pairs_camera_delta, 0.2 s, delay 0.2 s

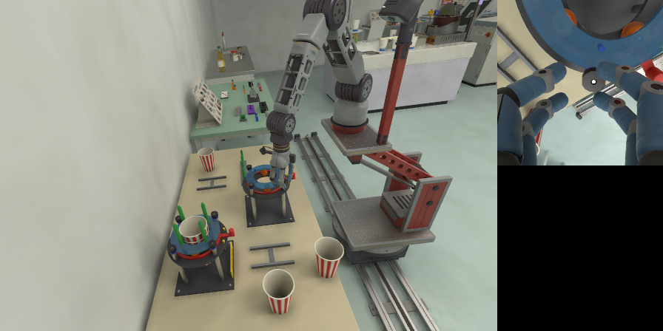R 133 63 978, 9 82 56, 51 -52 69, 30, tips 19 -21 146, 18 25 147, -18 22 146, -18 -22 147. Base. Camera 830, -11 -82 -56

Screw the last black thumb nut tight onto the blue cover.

position x=+19 y=-9 z=+10 rotation rx=-2.2 ry=-19.1 rz=-13.6 grip=-2 thumb thumb_x=+0 thumb_y=-1 thumb_z=+1 index index_x=+0 index_y=-4 index_z=-1 middle middle_x=+0 middle_y=-1 middle_z=+0 ring ring_x=+0 ring_y=+0 ring_z=+0 | base forward=+0 left=+0 turn_left=+0.2
